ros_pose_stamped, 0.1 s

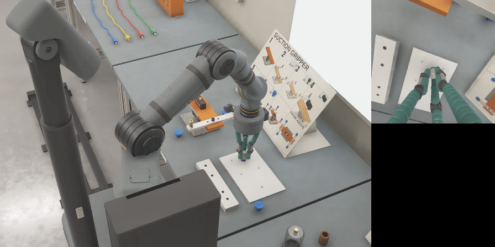R 302 -463 36, 0 0 -100, 89 -46 0, 16. Base. Camera -695 229 1273, 67 -31 -67, -42 -91 0
pose: {position: {x: 0.3022, y: -0.4630, z: 0.0361}, orientation: {x: 0.854, y: 0.520, z: 0.001, w: 0.001}}
gripper: {position: 0.0161}
base: {forward: 0.0000, left: 0.0000, turn_left: 0.000}

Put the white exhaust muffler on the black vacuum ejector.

pose: {position: {x: 0.3022, y: -0.4629, z: 0.0441}, orientation: {x: 0.852, y: 0.524, z: 0.001, w: 0.001}}
gripper: {position: 0.0000}
